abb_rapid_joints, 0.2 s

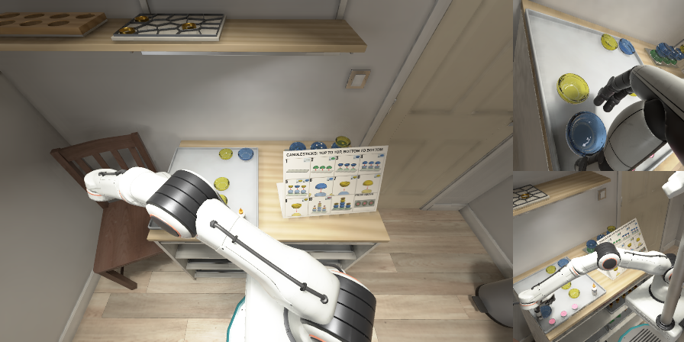R joints -62 59 62 -64 88 95, 498 541 64, 1 -1 -100, 73 -68 1, 97, tips 21 7 177, 34 126 178, 9 126 178, -14 57 94, -30 55 85. Torso joints 586. Base. Head 0 50. Camera 18 159 828, 64 0 -77, 0 -100 0
MoveAbsJ [-62.3,59.3,61.8,-63.7,88.4,95.3], vmax, fine, tool0;
g_MoveTo 97.2;
Set_thumb [21.3,7.1,177.0];
Set_index [34.0,125.5,178.1];
Set_middle [8.7,125.7,177.7];
Set_ring [-13.9,56.9,93.6];
Set_little [-30.0,55.4,84.8];
Set_torso [586.4];
Set_base [0.0,0.0,0.0];
Set_head [-0.1,50.5];

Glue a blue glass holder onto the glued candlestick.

MoveAbsJ [-62.1,60.5,61.3,-63.1,87.6,95.5], vmax, fine, tool0;
Set_thumb [21.4,7.8,177.0];
Set_index [33.9,125.4,178.1];
Set_middle [8.7,125.4,177.7];
Set_ring [-13.9,56.1,93.0];
Set_little [-29.8,55.3,84.8];
Set_base [0.1,0.0,0.0];
